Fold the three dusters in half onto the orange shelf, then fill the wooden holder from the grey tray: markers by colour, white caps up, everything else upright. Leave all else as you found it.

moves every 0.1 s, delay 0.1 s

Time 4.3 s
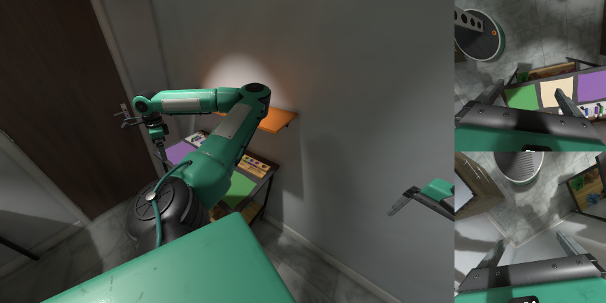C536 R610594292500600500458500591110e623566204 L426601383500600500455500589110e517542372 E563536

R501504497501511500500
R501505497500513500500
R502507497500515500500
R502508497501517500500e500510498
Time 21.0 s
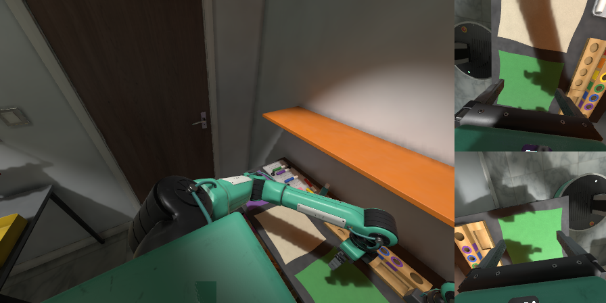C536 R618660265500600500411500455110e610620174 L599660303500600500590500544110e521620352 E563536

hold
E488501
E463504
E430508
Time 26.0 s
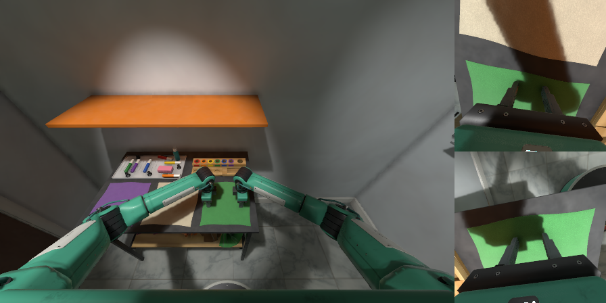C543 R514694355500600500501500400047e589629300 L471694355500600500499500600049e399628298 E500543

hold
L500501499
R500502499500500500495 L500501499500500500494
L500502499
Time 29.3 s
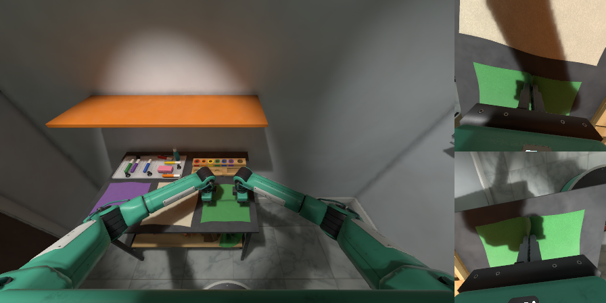C543 R514694355500600500501500400002e589629300 L472694355500600500499500600005e399628298 E500543

hold
R501502499500500500495 L500502499500500500495
hold
hold
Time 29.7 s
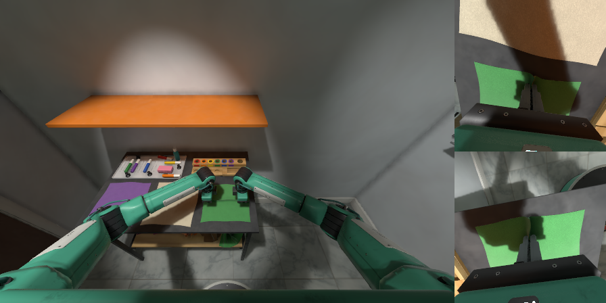C543 R514694355500600500501500400002e589629300 L472694355500600500499500600002e399628298 E500543

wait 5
R500503499
hold
hold
R501497500 L499496500
R501490500 L499489500
R501480500 L500479500
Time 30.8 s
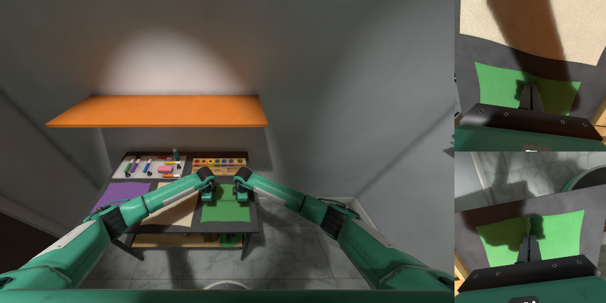C543 R514693355500600500501500400002e589629300 L472693355500600500500500600002e398628298 E500543

R500473499 L500472498
R500469499 L500469498
R500468500 L500469499
R500469500 L500469500
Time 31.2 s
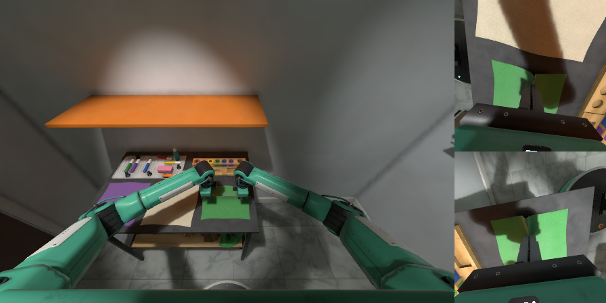C543 R514681355500600500501500400002e591625302 L472681355500600501500499600002e396625300 E500543

R500470500 L500470499
R500470499 L499470498
R500469499500501499500 L499470498
R500469500502501499500 L500470499502500500500
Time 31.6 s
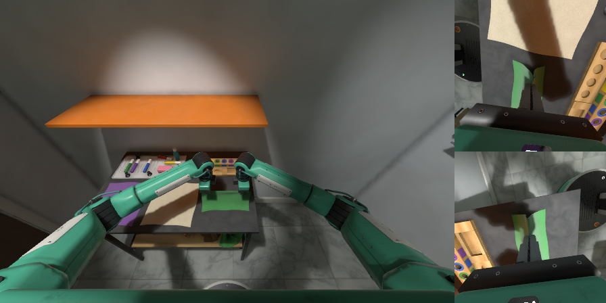C543 R514669355500600500500500400002e592622305 L471668355500600501500499600002e395621302 E500543

R501469501504500500500 L500470500504500500500
R501469500506500500500 L500470501506500500500
R501468500507500500500 L500470500507500500500
R500469500507500500500 L500470500507500500500
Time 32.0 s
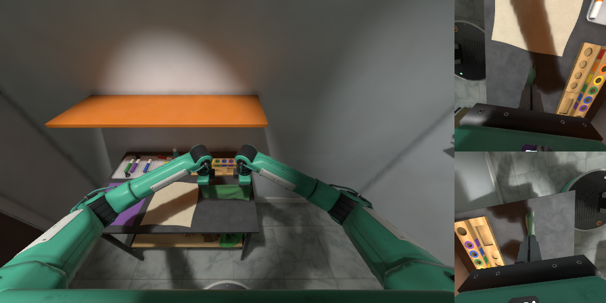C543 R514656355500600508500508400002e594618307 L471656355500600508499492600002e392617304 E500543

R500470500507500500500 L500470501507500500500
R500475500506500500500 L500475501506500500500
R501482499505500500500 L500482500504500500500
R501490499 L500490500502500500500
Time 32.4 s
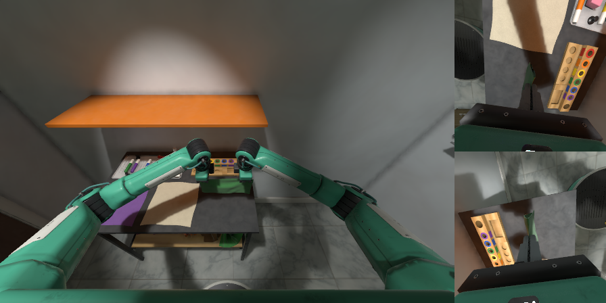C543 R514646356500599517500517401002e596615308 L472646356500599516499484599002e391614305 E500543

hold
hold
hold
hold
hold
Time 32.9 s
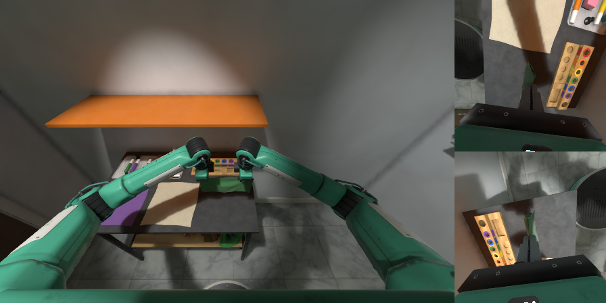C543 R514645356500599517500517401002e596615309 L472645356500599517500483599002e391614305 E500543

hold
R499499499
hold
hold
hold
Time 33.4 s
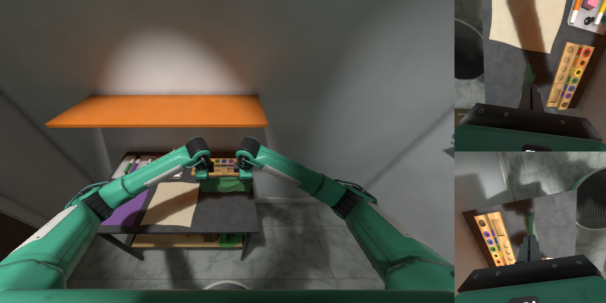C543 R514645356500599517500517401002e596615309 L471645356500599517500483599002e391614305 E500543

hold
hold
R500492500502500500500 L500490499503500500500
R500482501505500500500 L500481500505500500500
R500470501508500500500 L500470501508500500500
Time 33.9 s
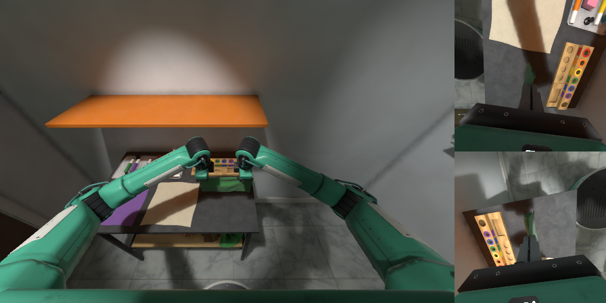C543 R514643356500598519500519402002e596613309 L471643356500598519499481598002e391613306 E500543

R501463501510500499500 L500463502509500501500
R501460502510500499500 L500459502510500501500
R501460502510500500500 L500459502511500500500
R501460503510499500500 L499459502511500500500e497482509
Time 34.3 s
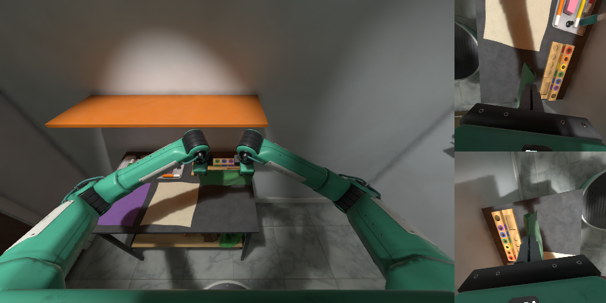C543 R514628357500595532500532405002e596608313 L471628357500595532500468595002e390608309 E500543

R500460503511500500500 L499458502511500500500e498480510
R500458503511500500500 L499458502510500500500
R500458502511500500500 L499458502510500500500
R501458503510500500500e500478510 L500457503511500501500
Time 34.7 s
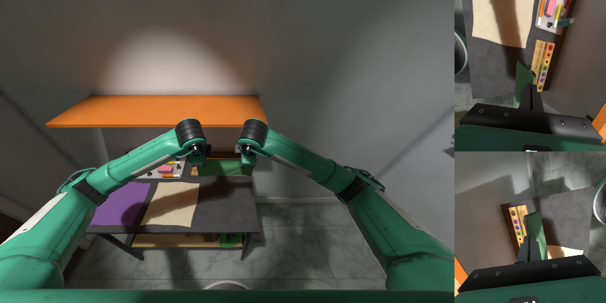C543 R514611359500589546501546411002e596601317 L471611358500589546500454589002e389600313 E500543

R502459504510500499500 L501457503511500501500
R502459505509500499500 L500458504509500500500
R501459505507500500500 L499459504507500500500
R500458506506500500500e501466511 L499458504506500500500e503473510
